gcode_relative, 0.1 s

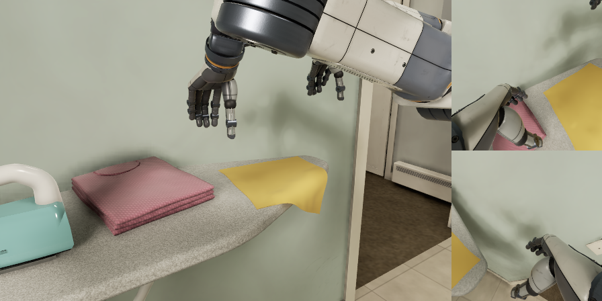R 497 -43 1037, 0 0 -100, 100 1 0, 86, tips 15 -3 125, 21 97 126, 4 99 125, -12 96 122, -28 97 106. L 431 307 1022, 0 1 -100, -99 12 0, 85, tips 15 3 125, 21 -97 126, 4 -99 125, -12 -96 122, -28 -97 106. Camera -158 628 1196, 83 -46 -32, -50 -86 -5

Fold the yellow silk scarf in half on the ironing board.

T1 G91 G1 X-7.1 Y6.4 Z-5.4 A0.1 B-0.5 C0.5 S69.5
T1 M100 (thumb) 0.0 6.6 0.3
T1 M100 (index) 0.0 -5.9 0.4
T1 M100 (middle) 0.0 -7.1 0.0
T1 M100 (ring) 0.0 -8.3 0.0
T1 M100 (little) 0.2 -9.1 2.3
T2 G91 G1 X11.7 Y-16.7 Z-10.1 A0.0 B-0.1 C-2.2 S68.2
T2 M100 (thumb) 0.0 -6.6 0.4
T2 M100 (index) 0.0 5.9 0.4
T2 M100 (middle) 0.0 7.0 0.0
T2 M100 (ring) 0.0 8.4 0.0
T2 M100 (little) 0.2 9.3 2.5
